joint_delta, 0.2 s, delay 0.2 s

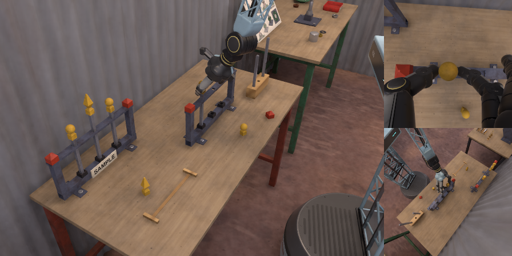R joints -2 47 -1 118 38 -20 71, 753 -47 233, 50 -20 -84, -33 -94 3, 32, tips 0 -29 176, 30 103 172, 0 26 178, -30 103 172. Torso joints 689. Base. Camera 519 1135 964, 18 -77 -61, -97 -23 0

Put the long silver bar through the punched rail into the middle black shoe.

R492480489507511515491505t500498500i500520486m500503500r500520486 B500500500
